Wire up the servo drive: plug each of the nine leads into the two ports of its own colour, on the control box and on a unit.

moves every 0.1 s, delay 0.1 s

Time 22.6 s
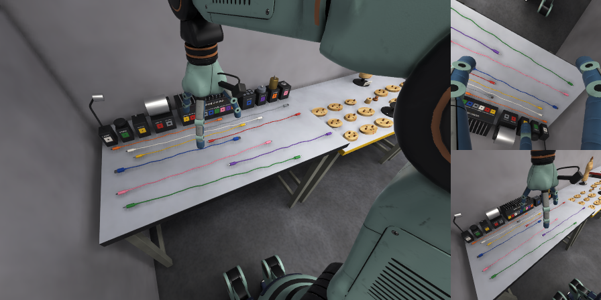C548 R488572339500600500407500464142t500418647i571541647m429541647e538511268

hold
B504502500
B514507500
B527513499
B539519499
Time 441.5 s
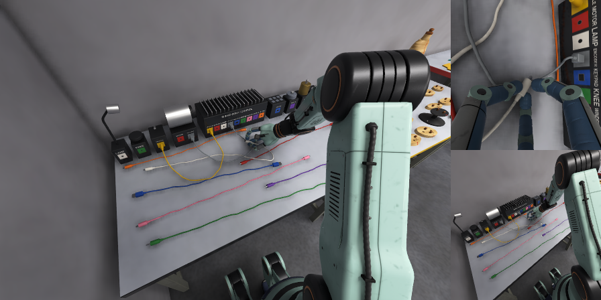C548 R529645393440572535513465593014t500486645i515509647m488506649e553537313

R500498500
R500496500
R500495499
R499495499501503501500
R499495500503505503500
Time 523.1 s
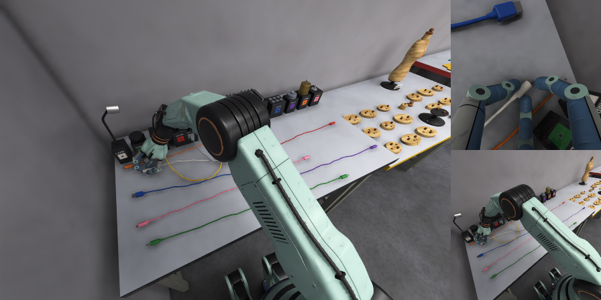C548 R421645354448582476427471562023t500483647i520511647m485509647e503553310

Rt500503500
hold
Rt500502500m502498499
Rt500502499m503497498
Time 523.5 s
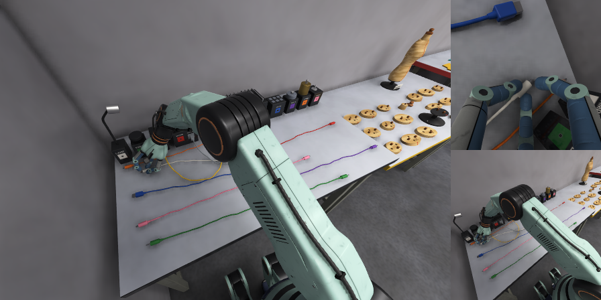C548 R421645354448582476427471562019t500486647i520511647m487508647e503553310

Rt500503499
Rm503496497
Rt500503498m503496497
hold
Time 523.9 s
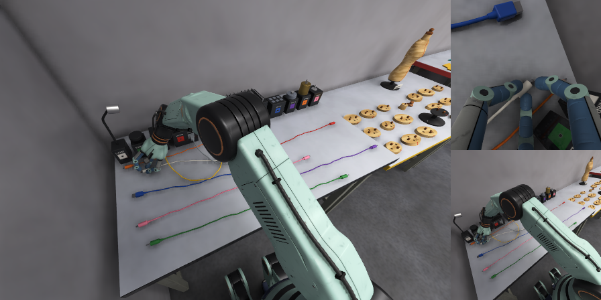C548 R421645354448582476427471562018t500486647i520511647m489507646e503553310

hold
R500501500
R499502500
R499502500
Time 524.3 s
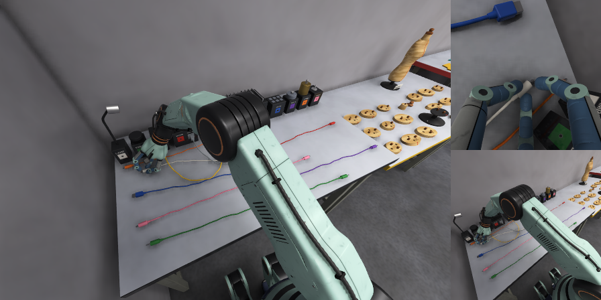C548 R421646354448582476427471562017t500486646i520511647m489507646e503553310

hold
hold
R499500500
R499498500
R499494500
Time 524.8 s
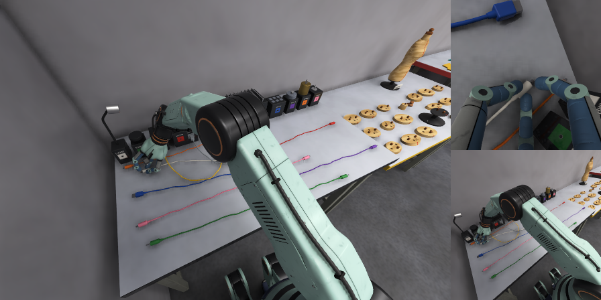C548 R420646354448582476427471562017t500487646i520511647m489507645e503554311

R500491500
R502491498
R503493496
R502496496
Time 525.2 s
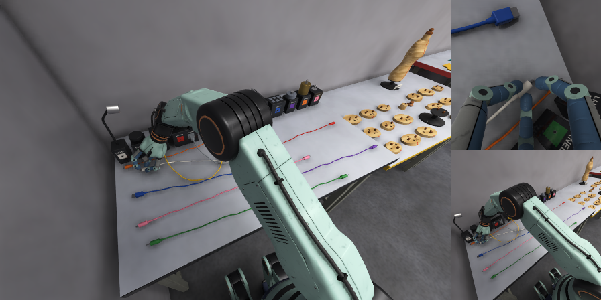C548 R421642354448582476427471562017t500487646i520511647m489507645e504552310

R501498497
hold
hold
hold
R500500498
